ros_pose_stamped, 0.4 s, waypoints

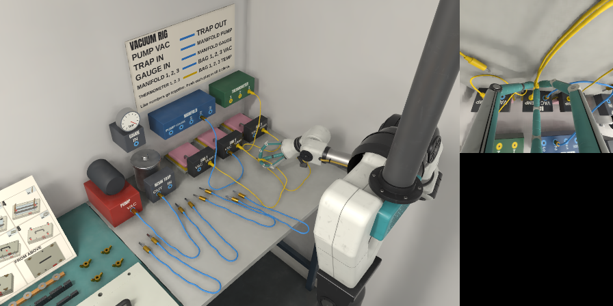R 580 -447 36, 73 10 -68, 23 90 37, 9, tips 0 -12 199, 11 5 199, -8 5 199. Base. Camera -149 555 1101, 51 -57 -64, -74 -67 0
pose: {position: {x: 0.5801, y: -0.4473, z: 0.0357}, orientation: {x: 0.181, y: 0.899, z: 0.131, w: 0.378}}
gripper: {position: 0.0090}
thumb: {thumb_x: 0.0000, thumb_y: -0.0116, thumb_z: 0.1989}
index: {index_x: 0.0108, index_y: 0.0054, index_z: 0.1994}
middle: {middle_x: -0.0076, middle_y: 0.0049, middle_z: 0.1987}
base: {forward: 0.0000, left: 0.0000, turn_left: 0.000}

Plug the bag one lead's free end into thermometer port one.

pose: {position: {x: 0.5920, y: -0.4541, z: 0.0762}, orientation: {x: 0.199, y: 0.888, z: 0.126, w: 0.394}}
gripper: {position: 0.0000}
thumb: {thumb_x: 0.0000, thumb_y: -0.0067, thumb_z: 0.1974}
index: {index_x: 0.0028, index_y: -0.0016, index_z: 0.1954}
middle: {middle_x: -0.0066, middle_y: 0.0039, middle_z: 0.1977}
